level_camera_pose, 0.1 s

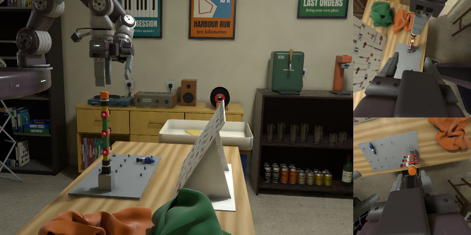R -221 108 1079, 0 100 1, -12 1 -99, 46. L -206 96 1200, -7 77 -64, -99 0 11, 70. Base. Camera 466, 0 20 98, 100 -2 0
R445527520500600501488501401046 L448524550493577436401500511070 B500500500

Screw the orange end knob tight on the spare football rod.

R445529519500600500499500400046
